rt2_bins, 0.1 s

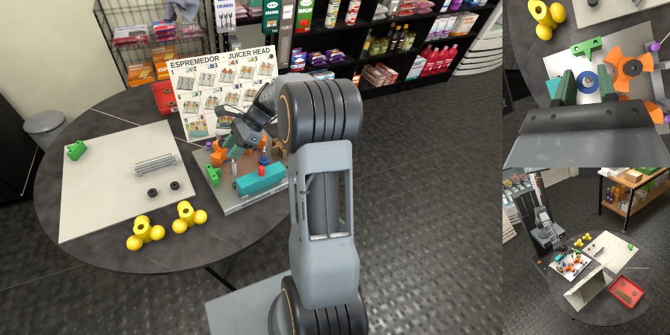R 530 15 144, -1 62 -78, 100 2 0, 36. Base. Head -20 49. Camera 14 140 665, 62 -23 -75, -34 -94 0

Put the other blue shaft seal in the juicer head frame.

0 128 128 125 128 127 127 185 128 128 128 128 128
